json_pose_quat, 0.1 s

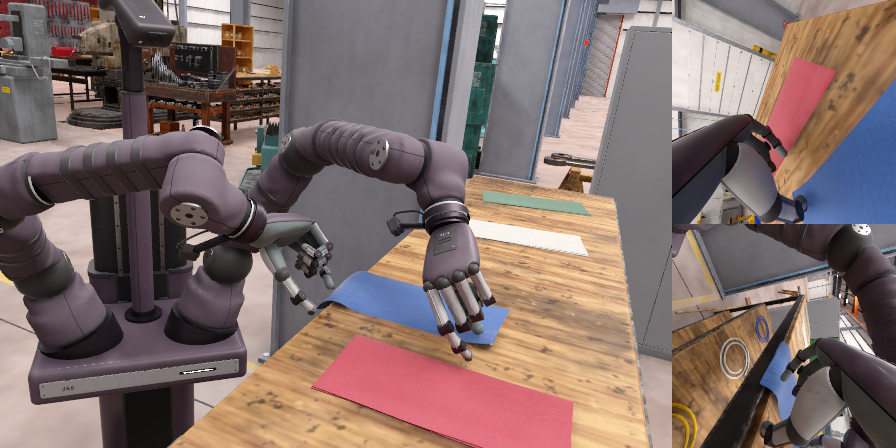R 540 260 1220, 37 55 -75, -76 64 10, 38, tips 15 4 140, 15 78 141, 6 35 80, -9 32 70, -22 32 63. L 711 420 1222, 37 37 -85, -71 71 0, 37, tips 15 -5 139, 15 -79 141, 6 -35 80, -9 -32 70, -22 -32 62. Camera 1225 18 1575, -89 34 -32, 33 94 7
{"right": {"position": [0.540, 0.260, 1.220], "rotation": [0.299, -0.379, 0.855, 0.191], "gripper": 0.038, "thumb": [0.015, 0.004, 0.140], "index": [0.015, 0.078, 0.141], "middle": [0.006, 0.035, 0.080], "ring": [-0.009, 0.032, 0.070], "little": [-0.022, 0.032, 0.063]}, "left": {"position": [0.711, 0.420, 1.222], "rotation": [0.253, -0.368, 0.888, 0.106], "gripper": 0.037, "thumb": [0.015, -0.005, 0.139], "index": [0.015, -0.079, 0.141], "middle": [0.006, -0.035, 0.080], "ring": [-0.009, -0.032, 0.070], "little": [-0.022, -0.032, 0.062]}}

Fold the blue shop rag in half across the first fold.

{"right": {"position": [0.545, 0.255, 1.229], "rotation": [0.303, -0.376, 0.857, 0.180], "gripper": 0.037, "thumb": [0.015, 0.005, 0.140], "index": [0.015, 0.078, 0.140], "middle": [0.007, 0.035, 0.080], "ring": [-0.009, 0.032, 0.071]}, "left": {"position": [0.717, 0.414, 1.231], "rotation": [0.262, -0.361, 0.891, 0.087], "index": [0.015, -0.078, 0.140], "ring": [-0.009, -0.032, 0.071]}}
